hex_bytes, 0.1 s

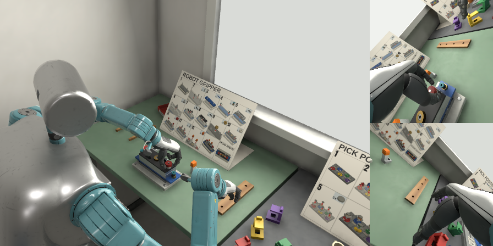R 145 862 771, 0 100 0, 75 0 67, 96, tips 15 -12 123, 21 106 124, 4 106 125. L -34 878 988, 0 100 0, -93 0 -36, 16, tips 15 -25 124, 15 -68 125, 7 -43 74. Base. Camera 970, 2 57 82, 100 -3 0

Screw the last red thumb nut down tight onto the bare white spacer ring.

8008008008008008000008008008008008008008008008007EF7FC7FF7FA8065E8D3B800800800800800800800800800800800800
